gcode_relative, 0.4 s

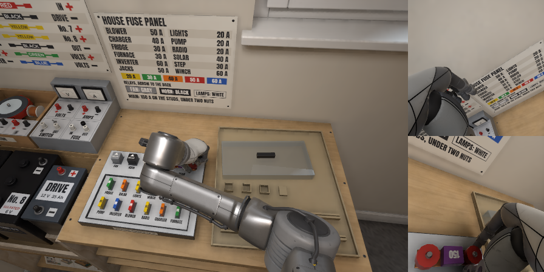R 693 -122 56, 0 1 -100, 79 -62 -1, 13, tips 15 31 134, 16 73 137, 7 47 74, -11 43 65. L 688 70 619, 0 0 -100, -100 0 0, 104, tips 9 10 133, 25 -112 135, 7 -113 135, -11 -113 131. Base. Camera 257 -187 711, 65 4 -76, 2 -100 -3

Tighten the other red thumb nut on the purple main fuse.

T1 G91 G1 X0.8 Y0.2 Z-0.2 A0.0 B-0.2 C1.0 S17.6
T1 M100 (thumb) -0.6 -1.9 0.0
T1 M100 (index) 0.3 1.9 -0.8
T1 M100 (middle) 0.1 -1.0 3.6
T1 M100 (ring) 0.0 -0.1 5.2
T2 G91 G1 X0.1 Y0.3 Z0.0
M100 (base) -0.1 0.1 0.0
